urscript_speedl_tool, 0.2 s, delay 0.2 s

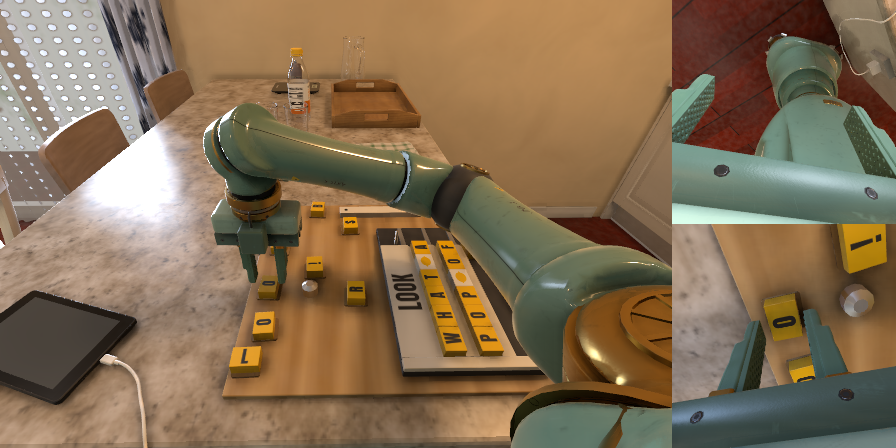R -105 357 362, 0 100 0, 100 0 -3, 34. L -295 91 -60, 0 100 0, 71 0 71, 110. Base. Head -45 36. Camera 406, 0 59 81, 100 0 0

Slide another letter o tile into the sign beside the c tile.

speedl(in_tool([-0.002, -0.001, 0.013, 0.00, 0.00, 0.00]), a=5) # right
rq_move(176) # right
speedl(in_tool([0.000, 0.000, 0.000, 0.00, 0.00, 0.00]), a=5) # left
rq_move(0) # left
set_base([0.000, 0.000, 0.00])
set_head([0.00, 0.00])
